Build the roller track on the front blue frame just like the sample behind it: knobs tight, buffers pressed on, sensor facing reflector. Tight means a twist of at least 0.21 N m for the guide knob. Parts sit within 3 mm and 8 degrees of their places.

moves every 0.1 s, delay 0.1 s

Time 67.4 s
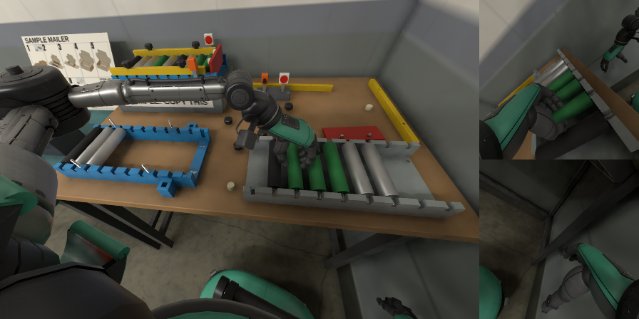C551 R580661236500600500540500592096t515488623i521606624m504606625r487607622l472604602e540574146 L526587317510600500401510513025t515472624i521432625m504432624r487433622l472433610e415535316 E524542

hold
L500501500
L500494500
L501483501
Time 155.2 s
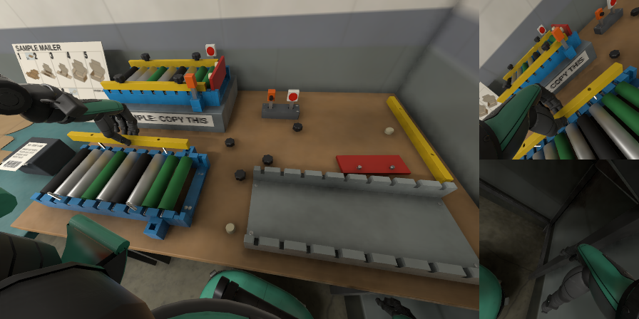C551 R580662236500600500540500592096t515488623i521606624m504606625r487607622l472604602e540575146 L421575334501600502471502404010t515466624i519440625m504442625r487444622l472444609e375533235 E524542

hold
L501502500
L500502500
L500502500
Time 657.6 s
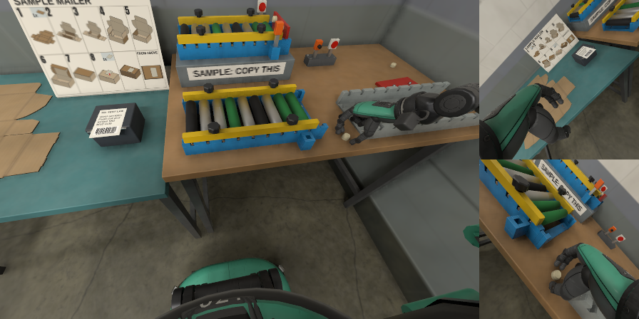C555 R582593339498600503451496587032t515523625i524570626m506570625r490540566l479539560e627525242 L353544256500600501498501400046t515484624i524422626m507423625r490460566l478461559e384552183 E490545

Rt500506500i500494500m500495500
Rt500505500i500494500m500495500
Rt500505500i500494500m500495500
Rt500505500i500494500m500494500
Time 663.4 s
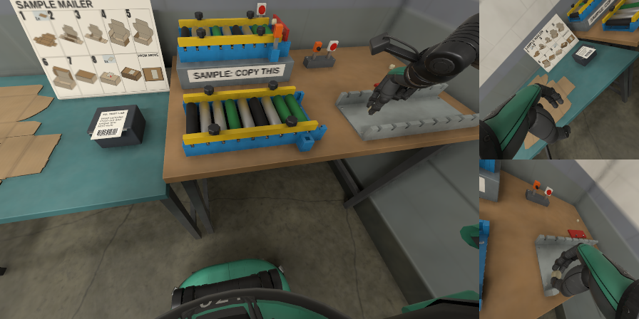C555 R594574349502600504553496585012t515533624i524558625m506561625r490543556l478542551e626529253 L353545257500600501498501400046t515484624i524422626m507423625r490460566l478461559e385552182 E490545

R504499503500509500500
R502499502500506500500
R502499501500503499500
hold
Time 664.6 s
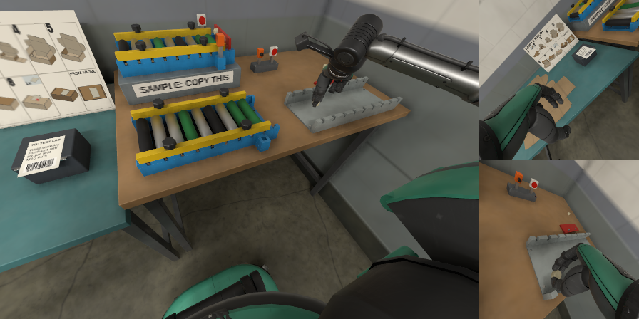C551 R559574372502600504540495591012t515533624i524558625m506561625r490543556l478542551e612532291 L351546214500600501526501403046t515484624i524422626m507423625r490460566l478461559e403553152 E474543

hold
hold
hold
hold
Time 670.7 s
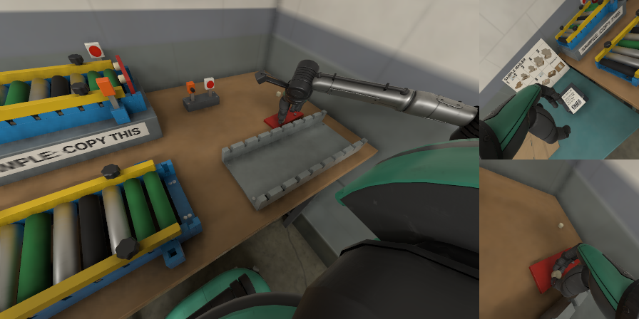C550 R545592378501600505531495595013t515532624i523559626m507561625r490543556l478542551e606534301 L354546200500600501535501406046t515484624i524422626m507423625r490460566l478461559e411553143 E468542

R500502500
hold
hold
hold
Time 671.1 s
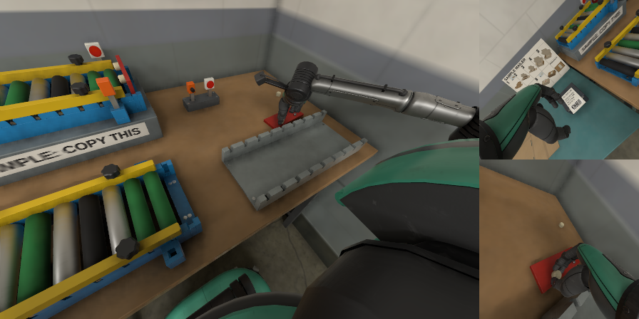C550 R545593378501600505531495595013t515532624i523559626m507561625r490543556l478542551e606534302 L354546200500600501535501406046t515484624i524422626m507423625r490460566l478461559e411553143 E468542

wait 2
R500501500
R501501500
hold
R500502500
hold
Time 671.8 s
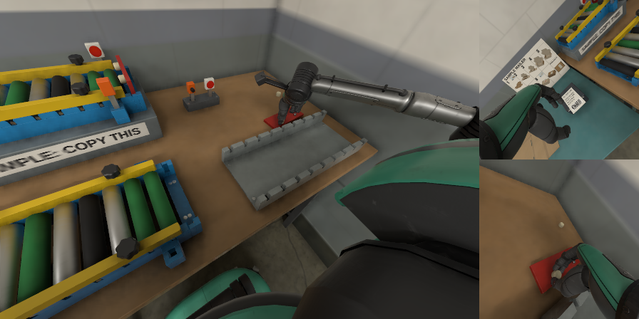C550 R545593378501600505531495595013t515532624i523559626m507561625r490543556l478542551e606534302 L354546200500600501535501406046t515484624i524422626m507423625r490460566l478461559e411553143 E468542

hold
R500502500
hold
Rt501514496i499493497
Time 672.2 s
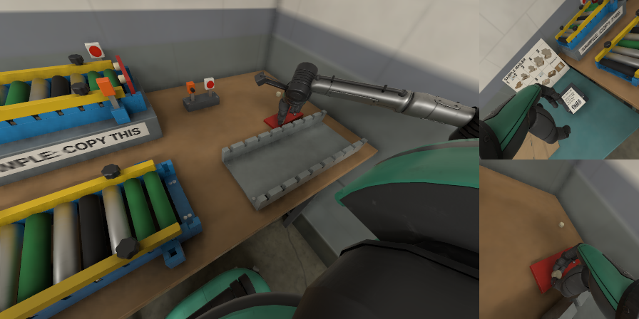C550 R545593378501600505531495595013t515533624i523559626m507562625r490543556l478542551e606534302 L354546200500600501535501406046t515484624i524422626m507423625r490460566l478461559e411553143 E468542

R500503500
hold
hold
hold
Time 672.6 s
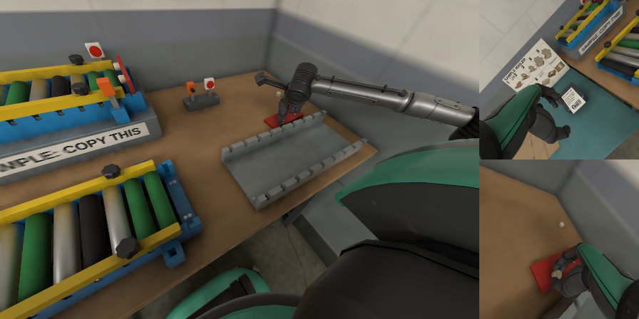C550 R545593378501600505531495595012t515533624i523558625m507562625r490543556l478542551e606534302 L354546200500600501535501406046t515484624i524422626m507423625r490460566l478461559e411553143 E468542

hold
hold
hold
R500500500
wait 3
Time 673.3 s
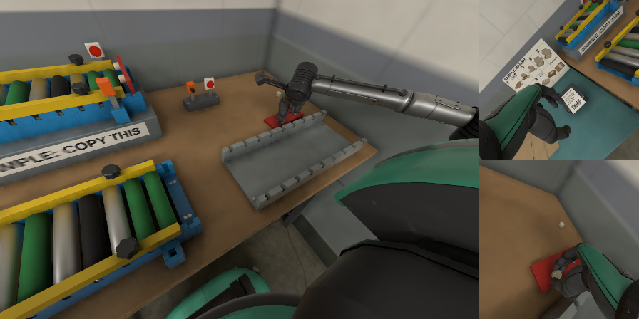C550 R545593378501600504531495595013t515532624i523558625m507561625r490543556l478542551e606534302 L354546200500600501535501406046t515484624i524422626m507423625r490460566l478461559e411553143 E468542

R500500500
hold
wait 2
Rt501510497i500495499m499495498
Rt500503500i500499500m500498500
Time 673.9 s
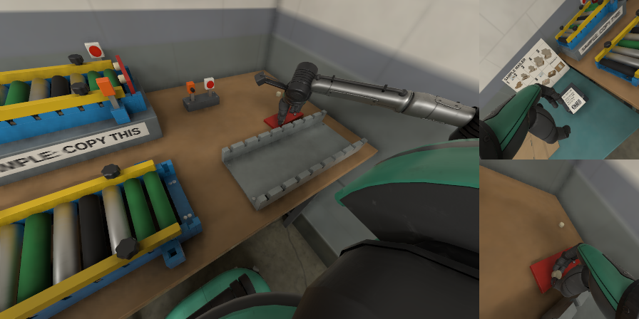C550 R545593378501600505531495595013t515532624i523558625m507561625r490543556l478542551e606534302 L354546200500600501535501406046t515484624i524422626m507423625r490460566l478461559e411553143 E468542

Rt500499500i500501500m500501500
Rt500499500i499501500m501501500
Rt500498500i499502500m500502500
Rt500498500i500503500m500502500
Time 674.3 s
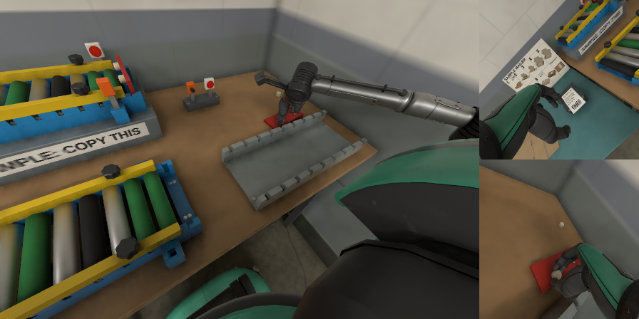C550 R545593378501600505531495595016t515531625i523560625m507563625r490543556l478542551e606534302 L354546200500600501535501406046t515484624i524422626m507423625r490460566l478461559e411553143 E468542

Rt500494500i500508500m500506500r500499502l500499501
Rt500493500r500498504
Rt500493500i501505500m500503500r500497505l501498505
Rr500499506l501499504
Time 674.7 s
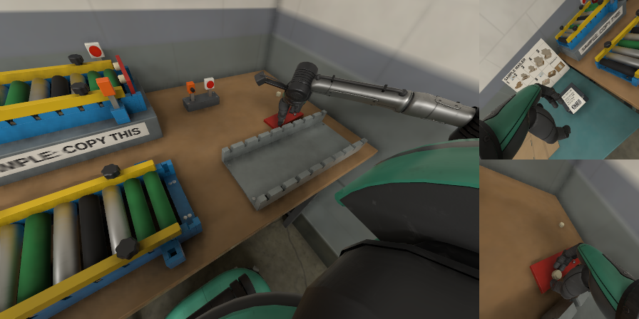C550 R545593378501600505531495595026t515527624i523567625m507568625r490542558l478541552e606534302 L354546200500600501535501406046t515484624i524422626m507423625r490460566l478461559e411553143 E468542

hold
Rt501498500r500500504l500500502
Rr500500502
Rr500500502l500500502
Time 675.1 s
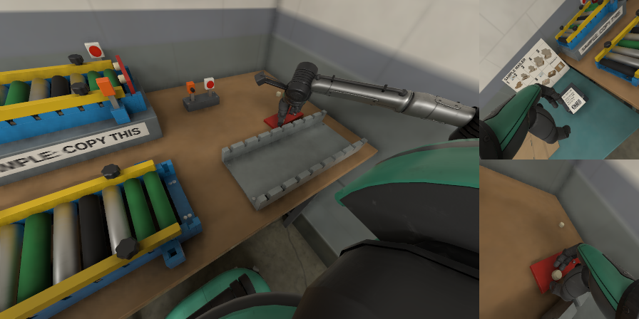C550 R545593378501600505531495595030t515523624i524568625m507569625r490540564l479540557e606534302 L354546200500600501535501406046t515484624i524422626m507423625r490460566l478461559e411553143 E468542

Rt500500501l500500502
R500499500
R500496500
R501492500t500501500l500500501
R502489500t500502500
R502488500499500501500
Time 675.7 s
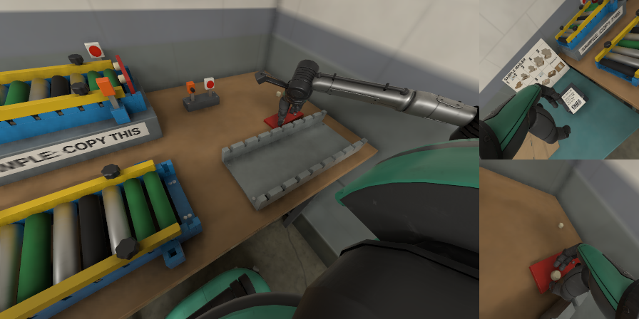C550 R545591378501600505531495595030t515523625i524568625m507569625r490541566l478540559e606534301 L354546200500600501535501406046t515484624i524422626m507423625r490460566l478461559e411553143 E468542

hold
R500498500
hold
hold
Rt500505500i500496500m500496500
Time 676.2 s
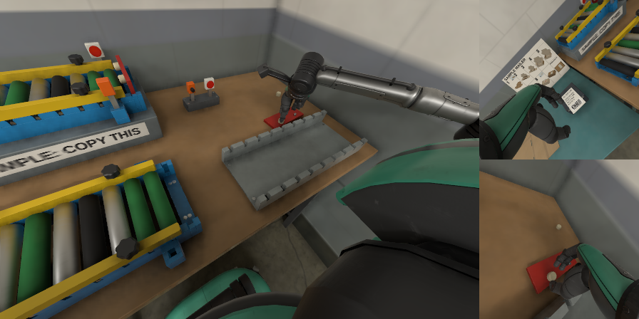C550 R546588377501600504531496595028t515525625i524568625m507569625r490541566l478540560e606533301 L354546200500600501535501406046t515484624i524422626m507423625r490460566l478461559e411553143 E468542

Rt500507500i500495500m500495500
Ri500495500m500495500
Rt500506500i500495500m500495500
Rt500506500i500495500m500495500
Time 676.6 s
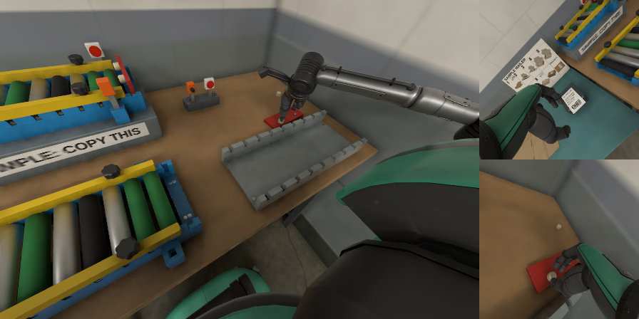C550 R546588377501600504531496595017t515531625i524563625m507564625r490541566l478540560e606533301 L354546200500600501535501406046t515484624i524422626m507423625r490460566l478461559e411553143 E468542

Rt500506500i500494500m500495500
Rt500506500i500494500m500495500
Rt499506500i500494500m500495500
Rt499506500i500494500m500494500
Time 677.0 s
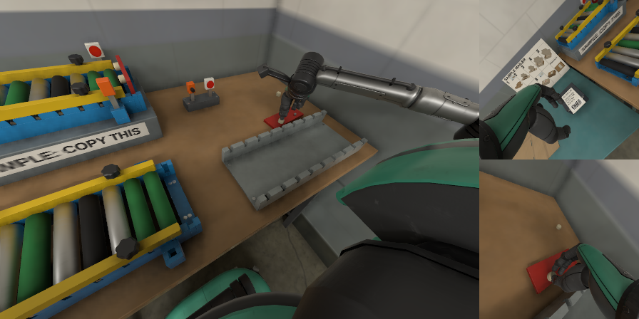C550 R546588377501600504531496595003t515538625i524556626m507557626r490541566l478540560e606533301 L354546200500600501535501406046t515484624i524422626m507423625r490460566l478461559e411553143 E468542

Ri500495500m500494500
Rt500504498i499497499m499498499
Rt501507497i499496498m499497498r500500499l501500499
Rt501510496i499495498m499496498r500500498l501500498
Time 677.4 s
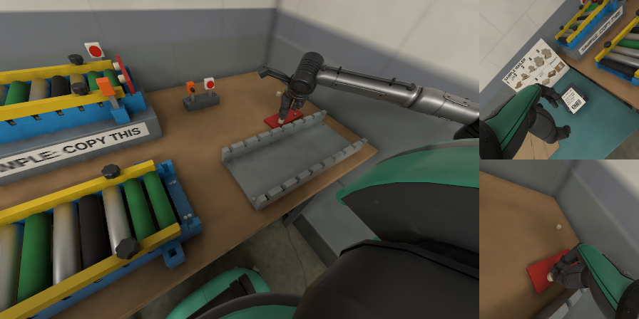C550 R546588377501600504531496595000t514542625i524551626m506553625r490541566l478540560e606533301 L354546200500600501535501406046t515484624i524422626m507423625r490460566l478461559e411553143 E468542

Rt502515494i498492497m500493497r500500497l501500497
Rr500500497
Rr500500497l500500498
R500500500r500500497l500500498
R500501500r500500497l500500498
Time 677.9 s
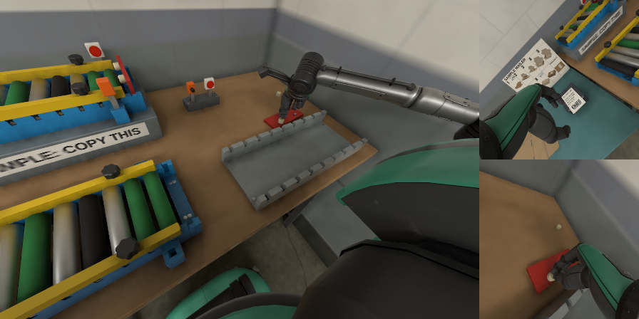C550 R546588377501600504531496595000t515545624i524550625m507552625r490541561l479540556e606533301 L354546200500600501535501406046t515484624i524422626m507423625r490460566l478461559e411553143 E468542

R500502500r500500497l500501498
R500502500r500501497l500501498
R500502500l500501498
R500502500r500501498l500501498
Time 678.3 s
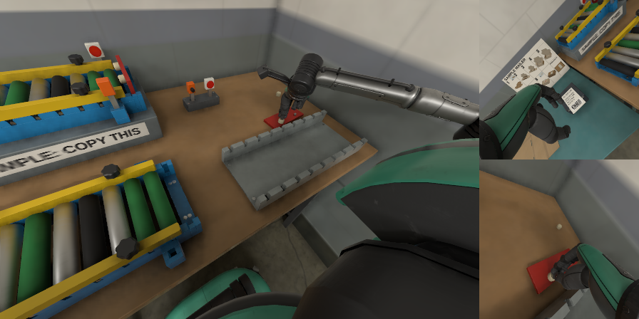C550 R546589378500600504531496595000t515545624i524550625m507552625r490541558l479541553e606533301 L354546200500600501535501406046t515484624i524422626m507423625r490460566l478461559e411553143 E468542

R500502500r500501498l500501498
R500502500
R500503500r499501499
R501504499r499501500
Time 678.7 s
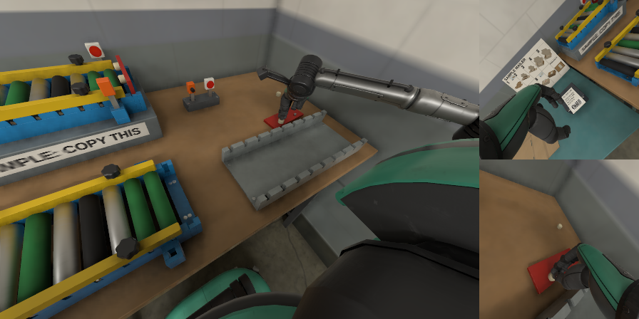C550 R545590378500600504531496595000t515545624i524550625m507552625r490542556l478542551e606533301 L354546200500600501535501406046t515484624i524422626m507423625r490460566l478461559e411553143 E468542

R500504499
R500505500r500501500
R500506500
R500507501
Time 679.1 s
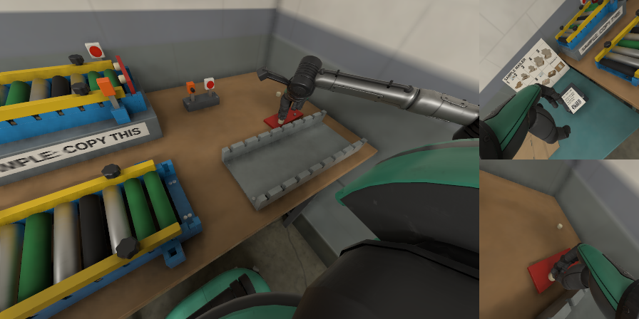C550 R545590378500600504531496595000t515545623i524550625m507552625r490543556l478542551e606533301 L354546200500600501535501406046t515484624i524422626m507423625r490460566l478461559e411553143 E468542

R500508501
hold
R501509500
R501510500
R501511501
R501513501499501499500
hold
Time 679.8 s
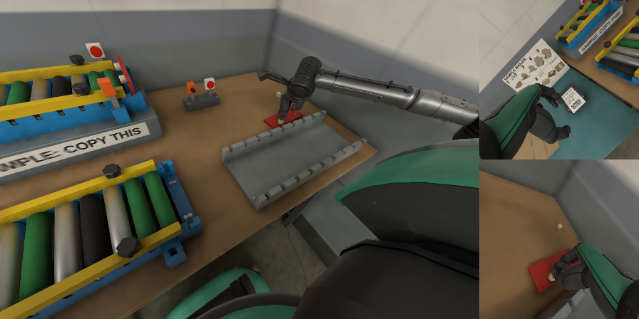C550 R546590378500600505531496595000t514545623i524550625m507552625r490543556l478542551e606533302 L354546200500600501535501406046t515484624i524422626m507423625r490460566l478461559e411553143 E468542

R501514501
R501516501
R501502503500500500500
R501502502499500500500
hold
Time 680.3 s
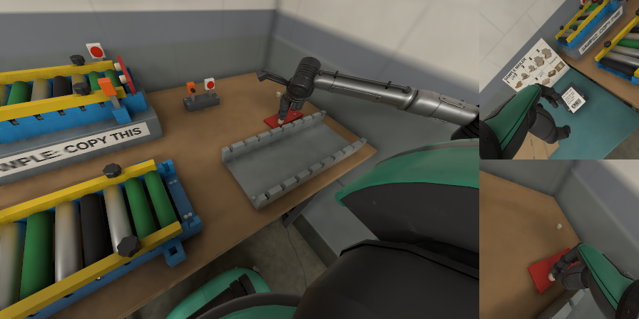C550 R546590378501600505532495595000t515545623i524550625m507552625r490543556l478542551e606534302 L354546200500600501535501406046t515484624i524422626m507423625r490460566l478461559e411553143 E468542

hold
hold
hold
R501501499
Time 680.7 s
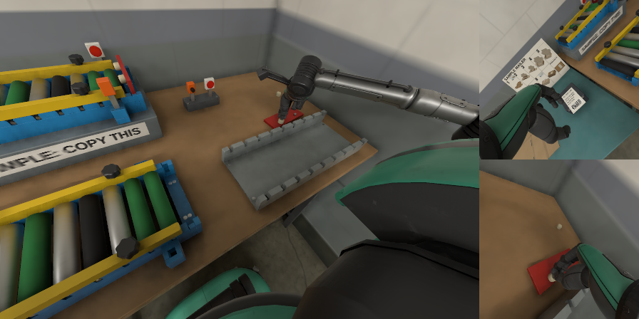C550 R546590378500600504532496595000t515545623i524550625m507552625r490543556l478542551e606533301 L354546200500600501535501406046t515484624i524422626m507423625r490460566l478461559e411553143 E468542

Rt501508497i498497499m499497498r500500501l500500501
R501500499t501495500i501508501m500506500r500497503l501498503
R501499500t500483501i501516501m500515501r500498508l501497505
R500499500t501482501m500515500r500498508l500499504
Rt500482501i499512499m500511500l500499503
Rt500491500
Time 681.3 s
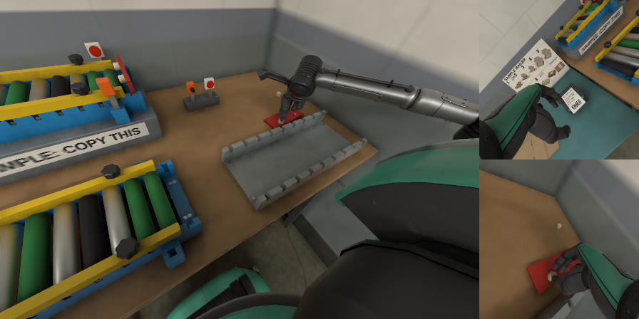C550 R546590378501600504532496595016t515533624i525564626m507565625r490540563l479539555e606533301 L354546200500600501535501406046t515484624i524422626m507423625r490460566l478461559e411553143 E468542

Rr500500502l500500502
Rt500499500i500501500r500500501l501500502
hold
Rl500500502
Rl500500501
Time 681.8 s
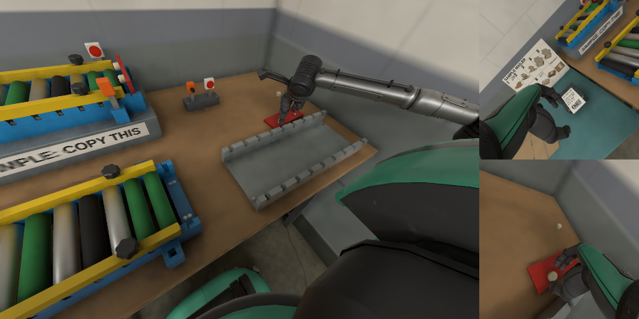C550 R546590378501600504532496595030t515524624i524569625m506569625r490540566l479539559e606533301 L354546200500600501535501406046t515484624i524422626m507423625r490460566l478461559e411553143 E468542

hold
R500502499
R500505499
R500506499500500499500
R500506499
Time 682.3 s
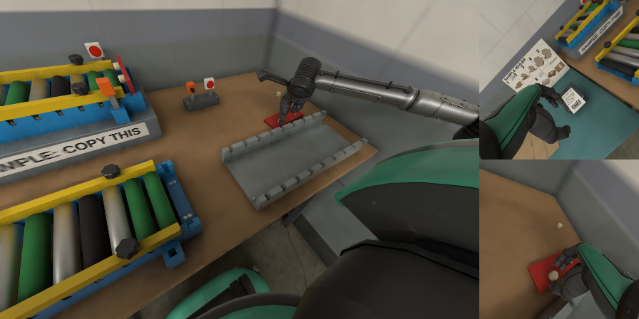C550 R546591377501600504532496595030t515524624i524569625m506569625r490540566l479539559e606533301 L354546200500600501535501406046t515484624i524422626m507423625r490460566l478461559e411553143 E468542

R500504499
R500502500
hold
L500500500
hold
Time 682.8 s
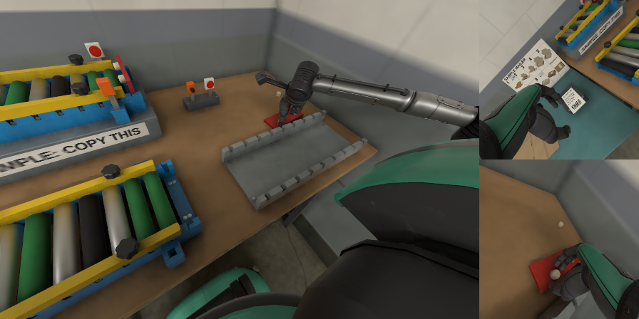C550 R546592377501600504532496595030t515524624i524569625m506569625r490540566l479539559e606534301 L354546200500600501535501406046t515484624i524422626m507423625r490460566l478461559e411553143 E468542

Rt500505500i500495500m500495500
hold
Rt500505500i500495500m500495500
Rt500504500i500495500m500495500
Rt500504500i500495500m500495500
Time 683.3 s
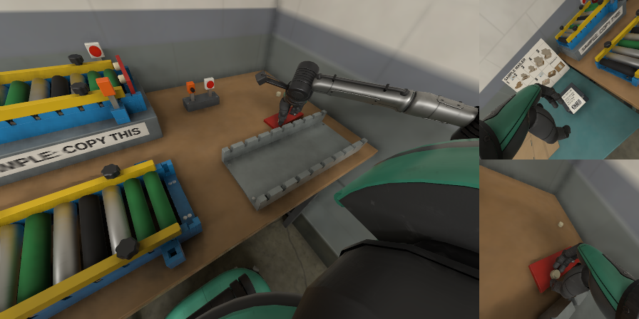C550 R546592377501600504532496595020t515529624i524564625m506564625r490540566l479539559e606534301 L354546200500600501535501406046t515484624i524422626m507423625r490460566l478461559e411553143 E468542

Rt499504500i500495500m500495500
Rt499500500i500499500m500499500
Rt500506498i499497499m500497498r500500499
Rt501512496i499495498m499495497r500500497l500500498
Rt501515496i499493498m499493497l501500497
Rt501513496i499493498r500500497
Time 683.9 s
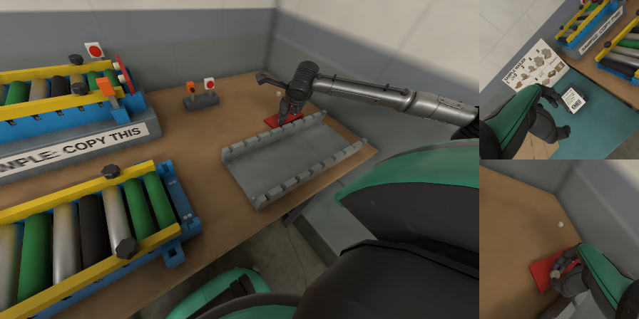C550 R546592377501600504532496595014t515532624i524561626m506561625r490540565l479539559e606534301 L354546200500600501535501406046t515484624i524422626m507423625r490460566l478461559e411553143 E468542

Rt501513496m500493497r500500497l501501497
Rt501513496i498493497r500500497
Rr500500497l500500498
Rr500500497l500500498
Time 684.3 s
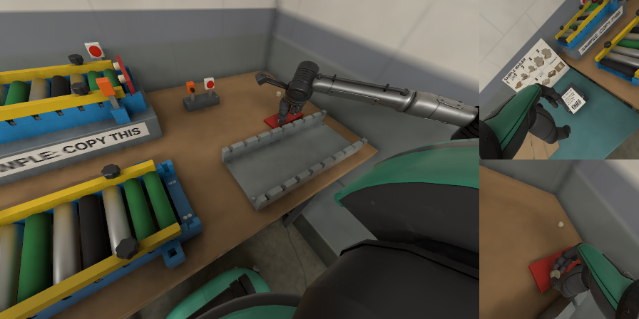C550 R546592377501600504532496595013t515532624i524560625m506561625r490540561l479540555e606534301 L354546200500600501535501406046t515484624i524422626m507423625r490460566l478461559e411553143 E468542

hold
Ri499493498r500501498l500501498
R500499500
R500498500
Rr500501499l500501499
R500498500500499500500
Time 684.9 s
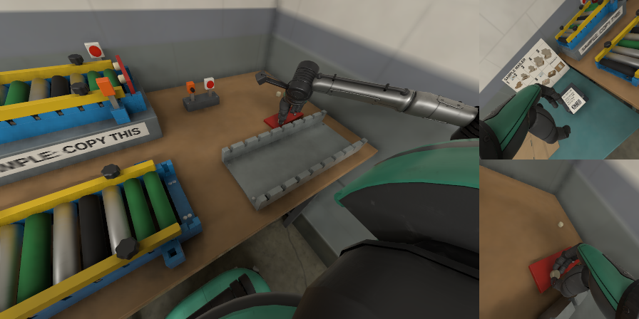C550 R546592377501600504532496595013t515532624i524560625m506560625r490541558l479541552e606534301 L354546200500600501535501406046t515484624i524422626m507423625r490460566l478461559e411553143 E468542

R500497500
R500497500500500500500r499501499
R500497500
hold
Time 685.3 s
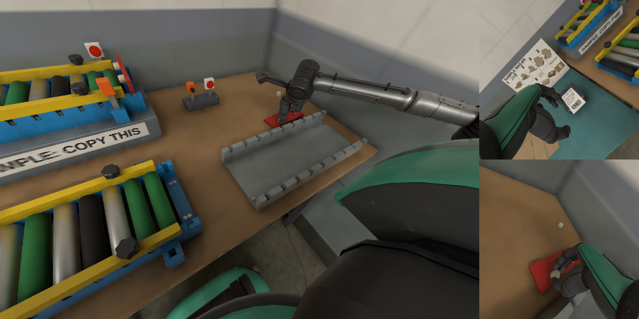C550 R546592377502600504531496595013t515532624i524560625m506560625r490542557l478541551e606534301 L354546200500600501535501406046t515484624i524422626m507423625r490460566l478461559e411553143 E468542

R500498499t501511497m500494498r500501499
Rt500503499i500499500m500496499r500501500
Rr500500502l500500502
Rr500499503l501499502
R500499500t500504499i500497499m500495498r500499503l501499502
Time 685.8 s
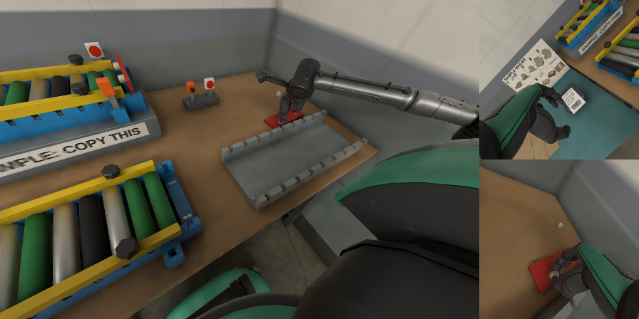C550 R546591377501600504531496595009t516535623i524558625m506560626r490542557l478541552e606533301 L354546200500600501535501406046t515484624i524422626m507423625r490460566l478461559e411553143 E468542

Rl501499502
hold
Ri499498500r500500501
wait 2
Rt500503500i500499500m500497499
Rt500501500i500500499m500499500
Rt500499500i500501500m500501500
Rt500498500i500502500m500502500
Rt500497499i500503500m500503499
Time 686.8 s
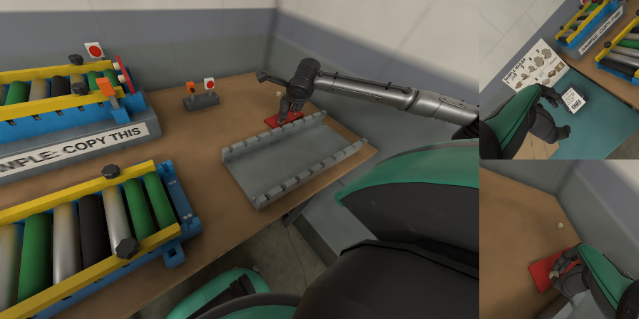C550 R546591377501600504531496595011t516533624i524559625m507560626r490542560l479540555e606533301 L354546200500600501535501406046t515484624i524422626m507423625r490460566l478461559e411553143 E468542

Rt500497500i500503500m500503500
Rt500492500i500509500m500509500r500499502l500500502
Ri500509501m500508500r500500502
Rt500494500i500507500r500500502l500500503
Ri500503500r500500502
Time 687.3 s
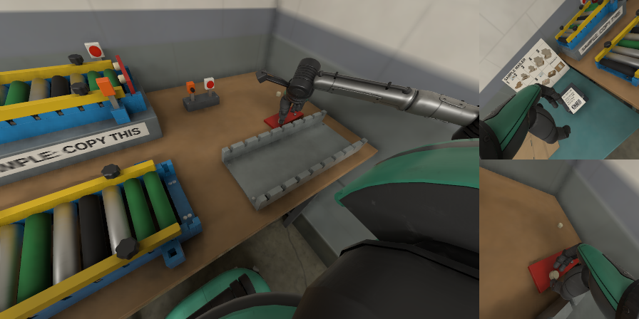C550 R546591377502600504531496595026t515526624i524567625m507568626r490541562l479540556e606533301 L354546200500600501535501406046t515484624i524422626m507423625r490460566l478461559e411553143 E468542

Rr500500502l500500502
Rt500499501r500500502
Rl500499501
Rr500499501
Rr500499501
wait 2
R500493500
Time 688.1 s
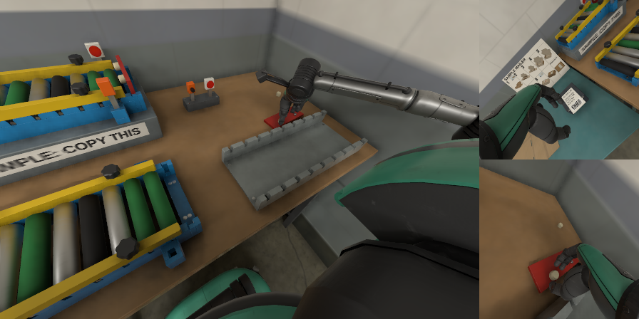C550 R546591377502600504531496595032t515523625i524570625m507570626r490540566l479539559e606533301 L354546200500600501535501406046t515484624i524422626m507423625r490460566l478461559e411553143 E468542

R500486500
R501482502
R502482505
R502485513500496500500
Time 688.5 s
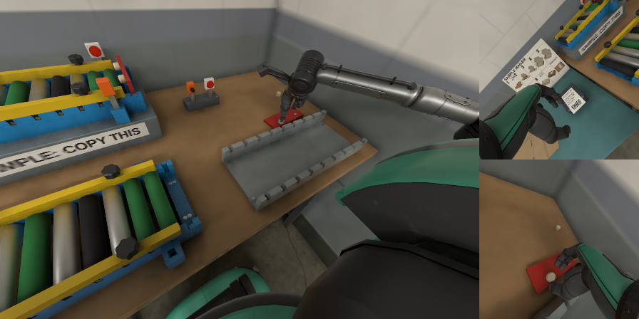C550 R546586378501600504531496595032t515523625i524570625m507570626r490540566l479539559e606533301 L354546200500600501535501406046t515484624i524422626m507423625r490460566l478461559e411553143 E468542

R502488522500492500500
R503495529500491500500
R504500534500490500500
R503501534500490500500
